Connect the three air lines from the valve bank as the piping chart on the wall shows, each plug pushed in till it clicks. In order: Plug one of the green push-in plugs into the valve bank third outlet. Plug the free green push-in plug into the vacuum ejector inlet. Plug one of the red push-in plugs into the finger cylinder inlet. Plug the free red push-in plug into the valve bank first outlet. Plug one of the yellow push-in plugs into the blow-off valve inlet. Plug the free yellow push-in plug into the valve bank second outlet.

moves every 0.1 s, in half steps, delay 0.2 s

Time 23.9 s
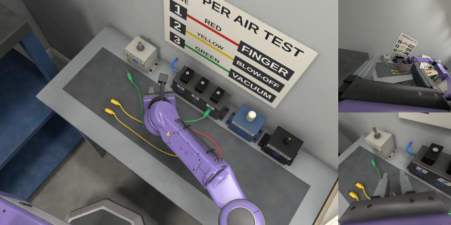C568 R485733366490567573599500514030e535674257 L341661356593507537538470412094e353619294

R418522549519454506500
R422532546515458507500
R437538538509466505500
R455534527505476504500
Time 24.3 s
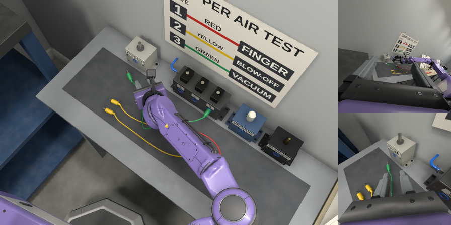C568 R472734374469559575592500539030e532678263 L341661356593507537538470412094e353619294

R476522515504486501500
hold
hold
hold
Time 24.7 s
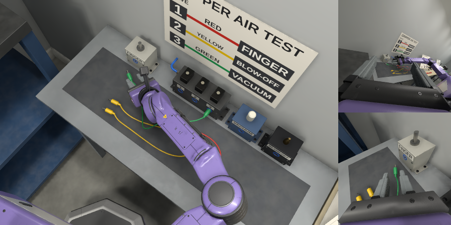C568 R465739378458556571586500550030e527680270 L341661356593507537538470412094e353619294

hold
R499502502
R496506507502502501500
R491512514505504504500
R483524526513506506500
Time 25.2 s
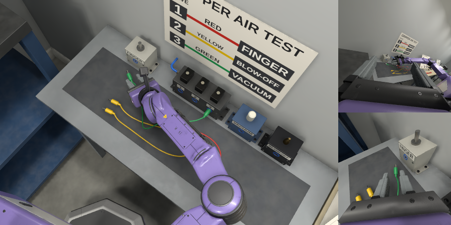C568 R465740378458556571586500551030e527680271 L341661356593507537538470412094e353619294

R477534537516508509500
R477538539518508510500
R484538537514508509500
R489534526511506506500
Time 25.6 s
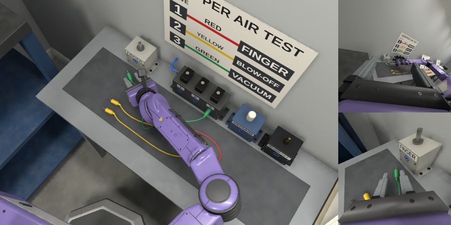C568 R462744383458550576588500548030e526687272 L341661356593507537538470412094e353619294

R494528517
R495518509
R499510504
hold
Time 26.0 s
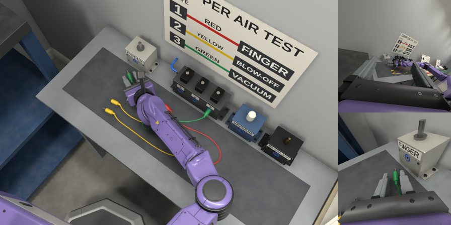C568 R460749387459545579589500546030e524700274 L341661356593507537538470412094e353619294

hold
hold
R500502500500500500470
hold
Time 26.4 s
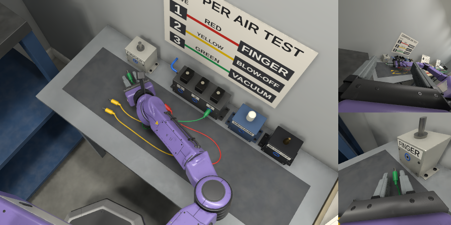C568 R460750387459544580589500546030e523701274 L341661356593507537538470412094e353619294

hold
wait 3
R506490496500502500500
R514476490500504500500
R531448477498508499500
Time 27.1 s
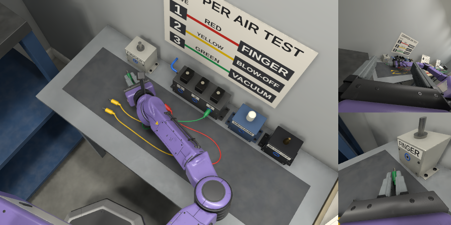C568 R460750387459544580589500546013e523702274 L341661355593507537538470412094e353619294

R547426461498514499500
R569418443498522499500
R588426426496530499500
R604448414496536499500
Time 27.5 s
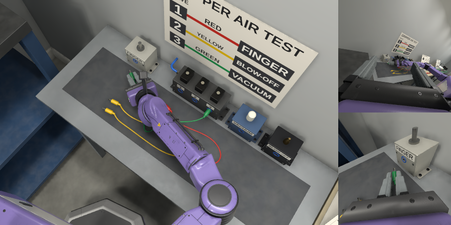C568 R464744384462545581591500542013e527699270 L341661356593507537537470412094e353619294

R615470407494542498500
R621488403494546498500
R621498401494548500500
R622502399494550500500
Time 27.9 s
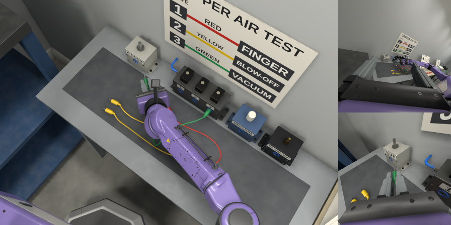C568 R479734372477546586597500526013e537696256 L341661356593507537537470412094e352619294

R622504399494550500500
R623504397494550500500
R623506397494550500500
R623506395494550500500
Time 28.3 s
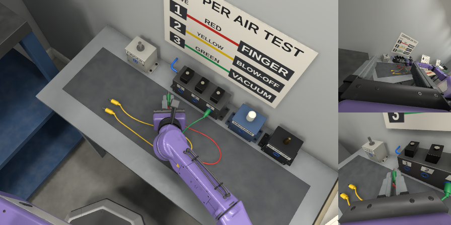C568 R498734356500549587600500500013e543695238 L341661356593507537537470412094e352619294

R623506395493550502500
R624504394493550502500
R623506395493550502500
R619510407493548502500
